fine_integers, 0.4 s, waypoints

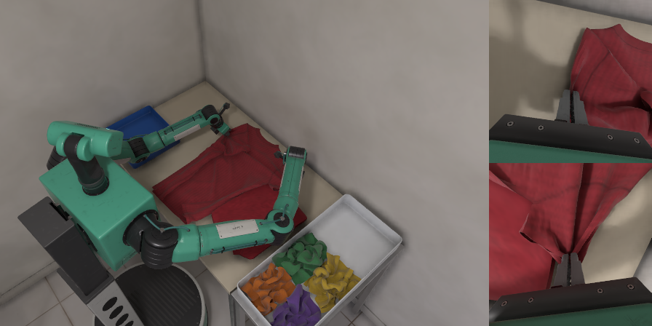R 741 -278 64, 0 0 -100, 98 20 0, 3. L 801 179 21, 42 -6 -91, -14 -99 0, 3. Base. Camera -163 -810 1543, 46 41 -79, 67 -74 0
74080,-27753,6422,-19840,-24351,-46,291,80065,17938,2095,30280,-2109,6701,349,0,0,0

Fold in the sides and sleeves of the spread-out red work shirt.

74081,-27789,6451,-19837,-24369,-27,164,80087,17851,2072,30301,-2114,6709,2449,2,-1,0
